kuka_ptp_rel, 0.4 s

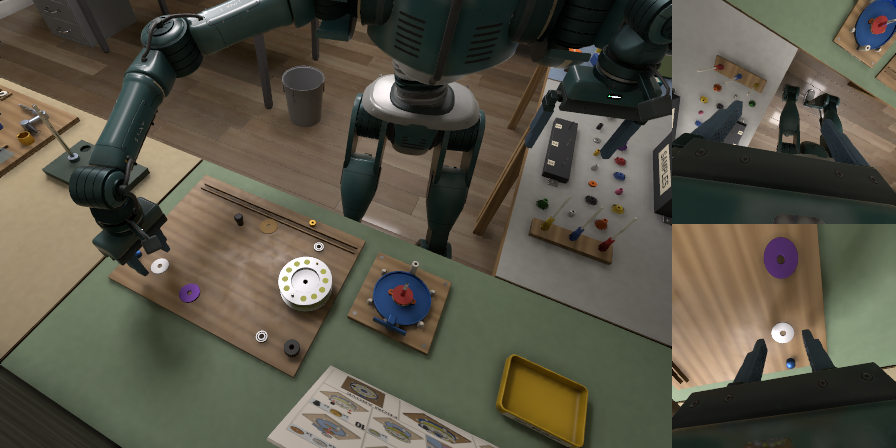R joints 67 59 -77 64 -98 79 -70, 507 -484 46, 0 0 -100, 96 -27 0, 50. L joints 99 65 -72 139 -68 103 -102, 279 222 276, 0 0 -100, 0 -100 0, 110. Torso joints 404. Base. Camera 802 -73 681, -58 -10 -81, -19 98 2

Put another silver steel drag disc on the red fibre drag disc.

R: PTP_REL {A1 -2.15, A2 -1.20, A3 -0.34, A4 -1.97, A5 -0.11, A6 -2.76, A7 -0.88}
R: GRIP(45.0)
